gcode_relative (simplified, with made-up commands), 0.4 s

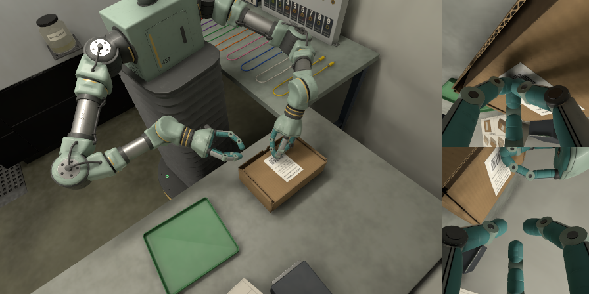R 494 -92 178, 78 53 -32, 33 8 94, 22, tips 0 -19 146, 16 9 146, -16 10 146. L 554 35 91, 5 -48 -88, 46 79 -41, 0, tips 0 2 145, 5 -6 147, -5 -6 146. Base. Camera 859 -404 869, -49 34 -80, 68 72 -12

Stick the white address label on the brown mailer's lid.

T1 G91 G1 X0.5 Y0.1 Z-0.3 A0.0 B0.0 C0.0 S21.9
T2 G91 G1 X0.6 Y-0.7 Z25.4 A0.0 B0.0 C0.0 S51.6
